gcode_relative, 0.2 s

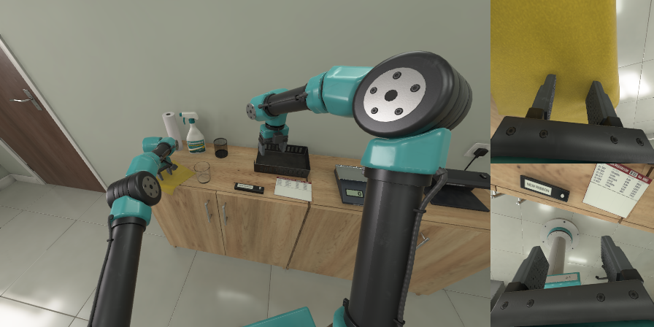R 608 -265 280, 1 0 -100, 2 -100 0, 74. L 856 230 20, 0 0 -100, -61 79 0, 44. Camera 53 -20 711, 74 -18 -65, -24 -97 0

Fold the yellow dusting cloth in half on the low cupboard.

T1 G91 G1 X7.8 Y33.8 Z-15.2 A0.3 B-2.5 C3.2 S34.4
T2 G91 G1 X-0.2 Y-0.1 Z16.9 A1.1 B-1.1 C0.0 S30.3
